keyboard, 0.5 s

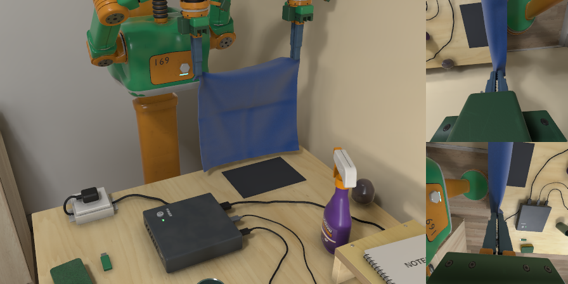R -47 364 1032, 0 100 -1, 41 -1 -91, 3. L 222 366 1149, 0 100 0, -41 0 91, 3. Camera 1420, -1 49 87, 100 2 0

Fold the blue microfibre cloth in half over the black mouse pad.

-
